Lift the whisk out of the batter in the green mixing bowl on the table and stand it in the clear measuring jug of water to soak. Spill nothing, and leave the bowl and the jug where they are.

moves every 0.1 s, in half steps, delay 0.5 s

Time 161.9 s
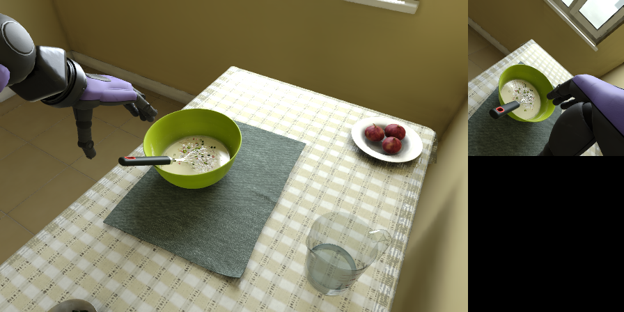C546 R444594351500600501551499586093t515490622i521603619m504605623r487605619l472601598e371556299

hold
R500504500
R500516500e500516500
R500532500e500532500
R498548500e498546500
R500556500e494550499
R500556500e494550499
R500548500e498546500
R500540500e502544500
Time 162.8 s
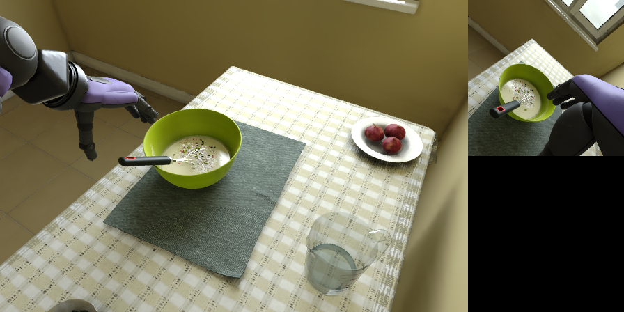C546 R444597351500600501551499586093t515490622i521603619m504605623r487605619l472601598e371559299

R500544500e500546500
R500544500e500546500
R500544500e500544500
R500540500e502542500
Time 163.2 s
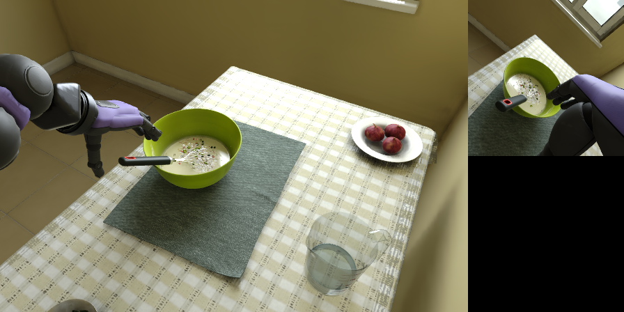C546 R444608351500600501551499586093t515490622i521603619m504605623r487605619l472601598e370569299

R500534500e506540501
R500520500e506528501
hold
hold
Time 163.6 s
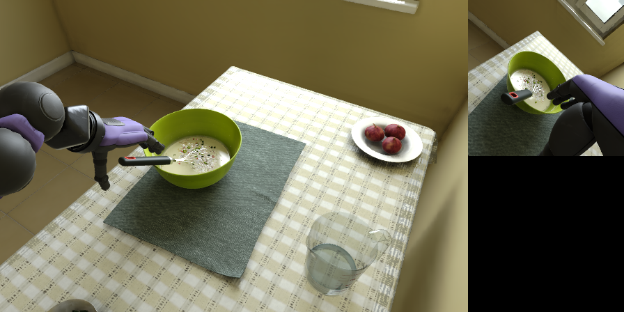C546 R444617351500600501551499586093t515490622i521603619m504605623r487605619l472601598e371578299

hold
hold
hold
R496502501506502497500
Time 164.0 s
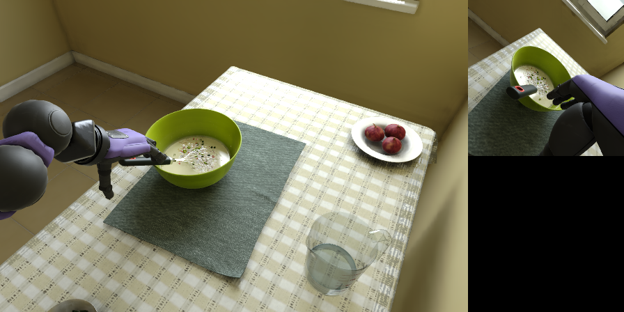C546 R444621351500600501551499586093t515490622i521603619m504605623r487605619l472601598e372584299

R492502501513504494500t500501500r500499500l500499501
R486502500519504492500t500506501i500497501m500498500
R486500500523506491500t500503500m500497500r500497500l500498501
R484500500528510488500t500509501i500496501r500496500l500498501
R478502501532512486500t501523501i500489503m500493501r500494500l500496502
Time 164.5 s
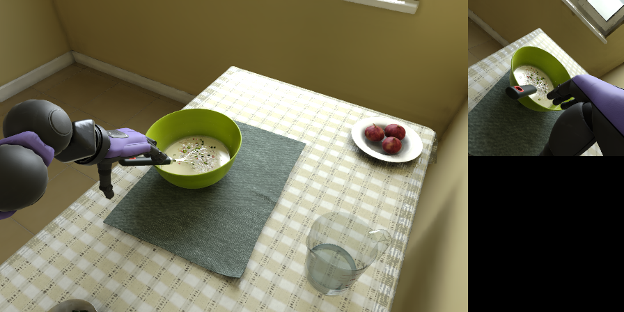C546 R444621351500600501551499586093t515490622i521603619m504605623r487605619l472601598e371584298

R475502503534514484500t500503500i500498501m500495500l500499501
R475502503535516482500t500499499i500497501m500492500r500492500l500497502
R473504504533518482500t500497499i500497501m500497500r500496500l501494503
R475504505533520480500t500505499i500491502m500493500r500493500l501492504
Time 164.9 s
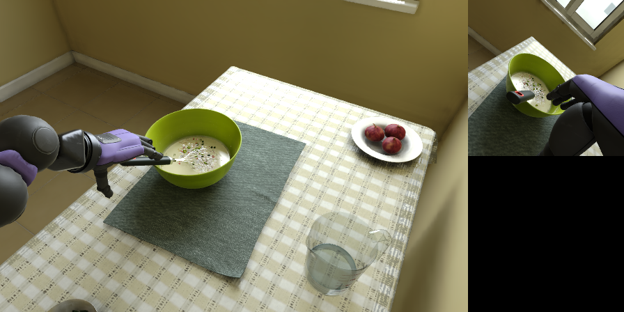C546 R442621352506599515553484583093t515494622i521601620m504603623r488603620l472600599e360591296

R475502507531520478500t500504500i500498501m500499500l500495502
R473504508528522475500t500515499i500493501m500494499r500495500l500496501
R470504510524522473500t500501500m500496500r500496500l500496501
R470506512520520470500t500500499m500495500r500496500l500497501
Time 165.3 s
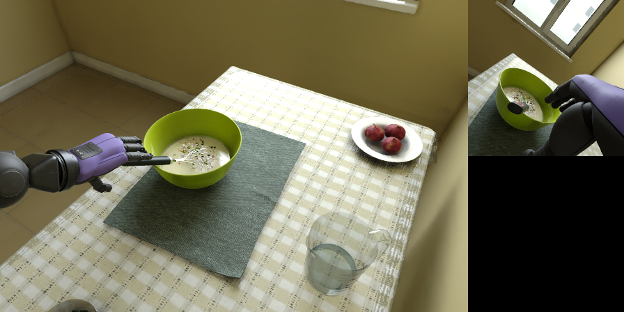C546 R437621353519591536558460571079t515502623i521596621m504595623r488595620l472597601e341597294

R470504512514518468500t500497500i500497500m500495500r500496500
R470506514509518465500i500498500m500495500r500496500l500501500
R469508518503518462500t500502500l500499500
R473510521497516463500t500509499i500496500m500497500l500498501
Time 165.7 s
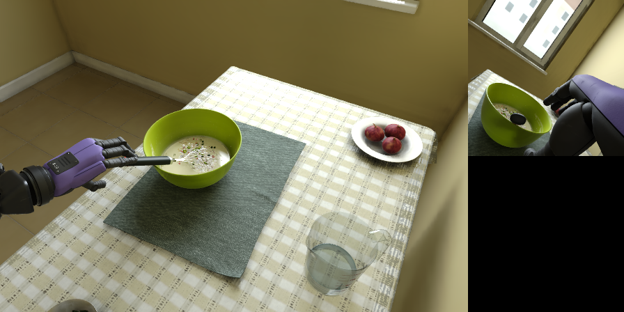C546 R433621355538578549559439552062t515512622i521588623m504591623r488589620l472589604e321600294

R483510520492512467500t501525496i499488500m500493499
R494510515493510475500t500503500i499500500m500498500
R501506510496506485500t500493501i500504500m500502500
hold
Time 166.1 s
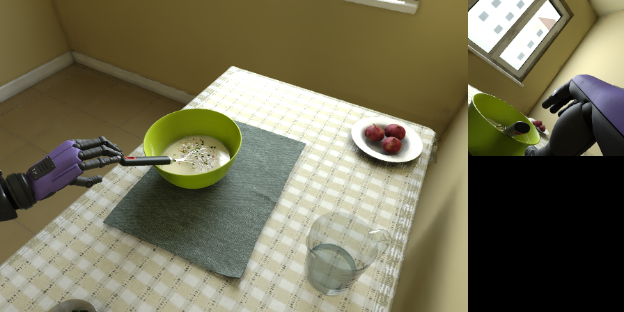C546 R428621357561563549549422539059t515510622i521583623m504584623r488585620l472587605e309600291

hold
R500502500
hold
R509508505m500499500r500499500l500499500
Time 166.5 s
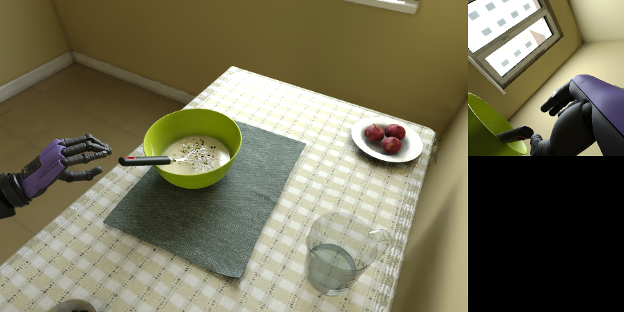C546 R425622360576550540535415539041t515523621i520578623m504580623r488584620l472585606e308600289

R524520517
R539530527t500502500i500499500m500497500r500497500l500498501
R544532534r500498500l500499500
R542532532t500504500m500496500r500496500
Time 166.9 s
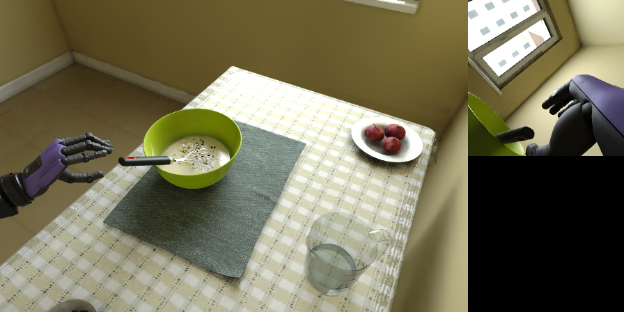C546 R425622360577550540535415539055t515513622i521583623m504583623r488584620l472585606e308600289

R538528529i500499500l500497501
R531524524t500503500i500494500m500496500r500496500l500496501
R524518519i500504500l500496501
R514512514t500502500m500495500r500495500l501495501
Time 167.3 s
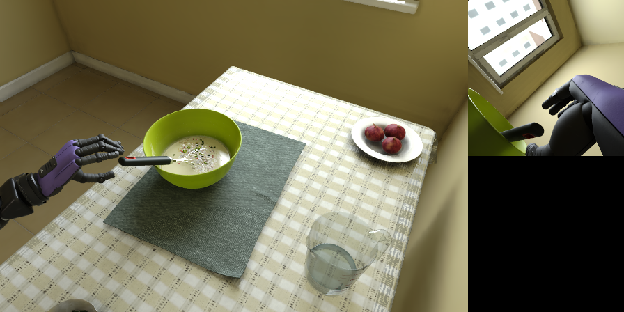C546 R432628365577549540535415539053t515514622i521582623m504581623r488581620l472583606e317600293

R509508507t500497500m500495500r500494500l501495501
R506506503i500505500m500495500l500495501
R502502500m500495500r500494500l500495500
Rm500495500r500494500l500495500
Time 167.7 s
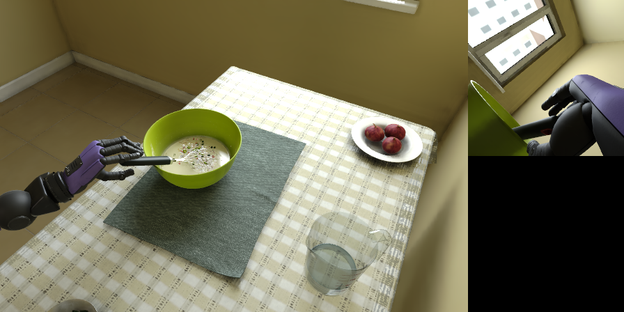C546 R438633370577549540535415539046t515517622i521580623m504577623r488578620l472580607e326600297

Rm500495500r500494500l500496500
Rm500495500r500494500l500494500
Rm500495500r500494500l500494500
Rm500495500r500494500l500495500
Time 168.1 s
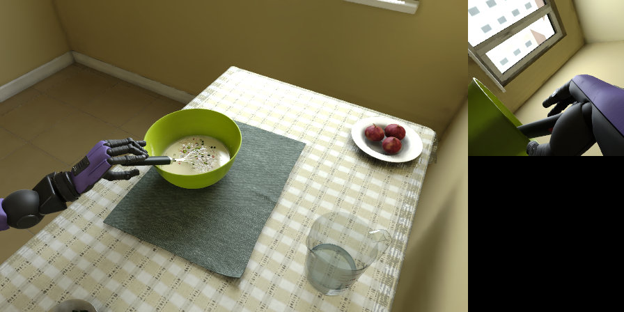C546 R440634371577550540535415539050t515514622i521588623m504571623r488571620l472573608e328600299

Rm500495500r500494500l500496500
Rm500495500r500494500l500496500
Rt500503500m500499500r500502500l500504500
Rt500515497i500493500m500497498r500512500l500509500
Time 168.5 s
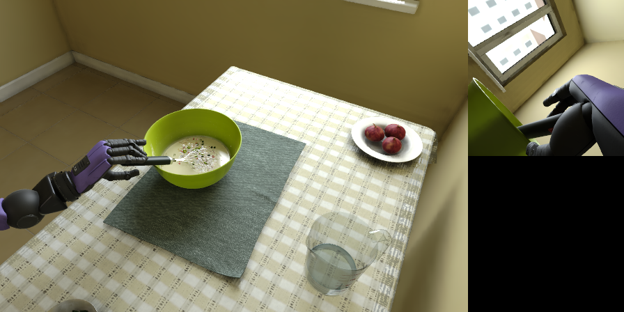C546 R440634371577550540535415539047t515514622i521588623m504565623r488563620l472567608e327600298

Rt502531491i500484501m500493496
R502498502498500502500t505543481i499475499m500488494
R505488505495500505500t505535482i499478498
R511474508491500509500t502532484i500480495m502479492r500498500l500498500
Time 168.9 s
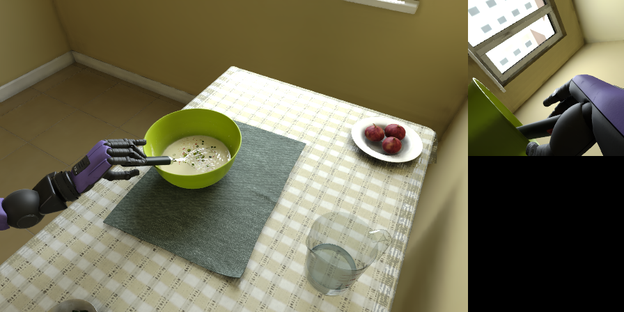C546 R440634371577550540535415539045t515514622i521588623m504560623r488557620l472563608e327600298

R517458512488500513500t497525488i500481493m503471488r500490500l500490500
R520446517483498518500t495521491i500481494m504471489r500488500l500488500
R523432523479498521500t494523488i500481494m505472487l500490500
R529426528476498525500t490522487i500483495m503477488
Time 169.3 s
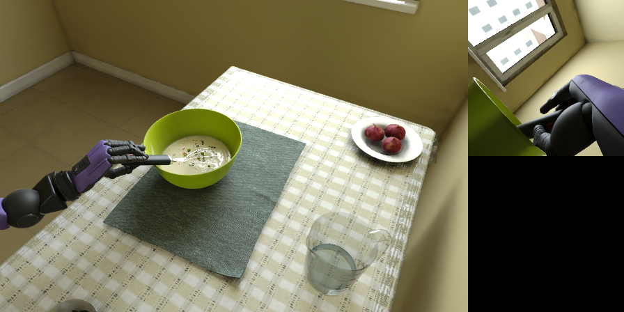C546 R440633372576551539536416540008t522542615i520568623m503561622r488569620l472571608e327600298

R532428533474498527500t494528481m502483491
R534432535474496529500t492523484
R531430536474496529500t492521487i499484494m501488494r500496500l501496499
R529424536474498529500t492514492i499483494r500495500
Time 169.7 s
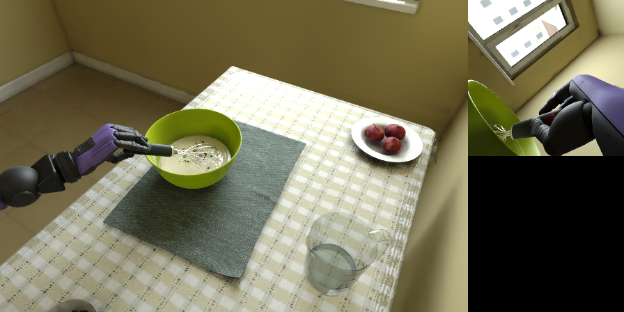C546 R444624375569564533545426549000t528543617i521566622m503552623r488558620l472560608e328600299

R522416533476498527500t492514492r500495500l500496499
R514416528479500523500t493514491i500483494m501494496r500496500l500497500
R509426521483500520500m500499498r500499500l500499500
R501442522488500517500t493514489m500504500
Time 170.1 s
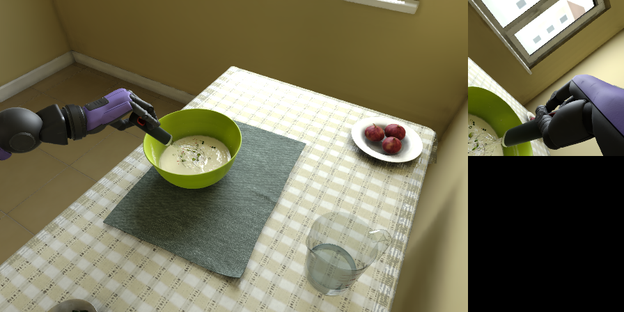C546 R450610381555581522556445562000t530558609i521560621m504545621r488556620l472558608e340597306

R491454525t486484512i501505502m498517508
R487474520i501504502
R510514485i501502501
R528534459i501496500
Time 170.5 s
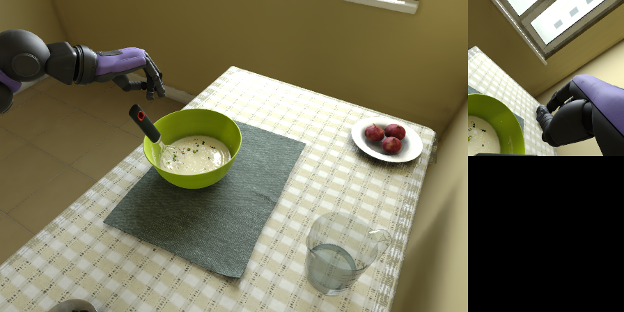C546 R453594387541591510563464569000t529560610i520560621m506534615r488551620l472553607e354590317

R503506492i500495499
R478476531
R497494510
R522526469
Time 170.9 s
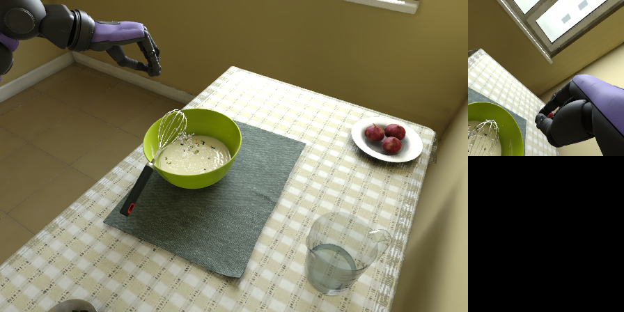C546 R452589389537592507564468570000t517547621i521564623m504550623r488552620l473553607e358587321

R503506490
R475472537
R484478528
R510504487
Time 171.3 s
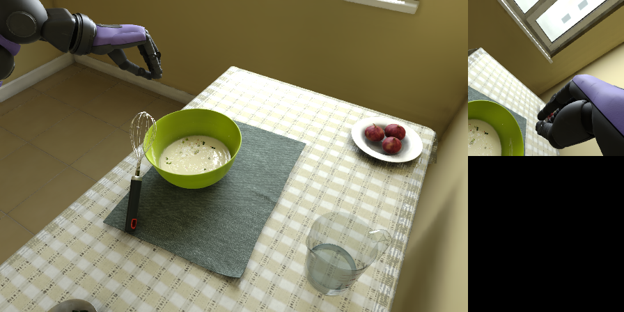C546 R452589390537592508564468570000t516545622i521559622m504551623r488552620l473553607e358587321

R513494476t501515493i500496499m501495498
R505464493t504530481i499487496m501490495
R500444502t507539469i499479491m502487492
R500446500t507535472i499478491
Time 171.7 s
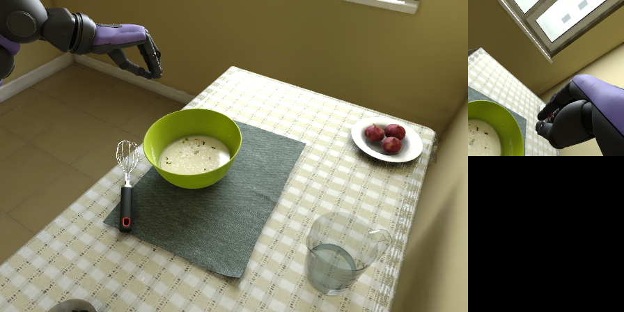C546 R452588391537592508564468570000t516545622i521559622m504551623r488552620l473553607e357587322

R500452500t507530475
R500462500t507522481i496481492m501496497
R500476500
Rt507520483
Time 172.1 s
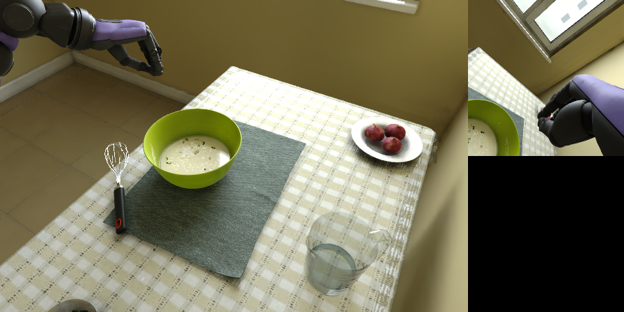C546 R453584388537592507564468570000t516554618i521561622m504545620r488552620l473553607e360586321

hold
Rm501494497
hold
Rt507515488i500489497m501496498
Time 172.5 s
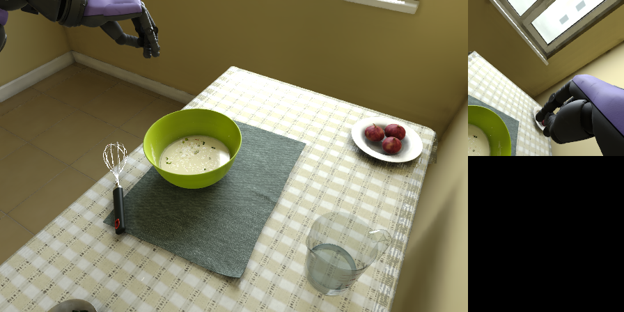C546 R453576388537592507564468570000t514563612i521556621m504544619r488552620l473553607e363583323

Rt504498501i501504501m500506502r500498498l501499500
Rt498464512i502522502m499528507r502486486l505491496
Rt499437511i503542498m500550506r504480471l509482483
Rt494432510m499554505r503484463l509481470
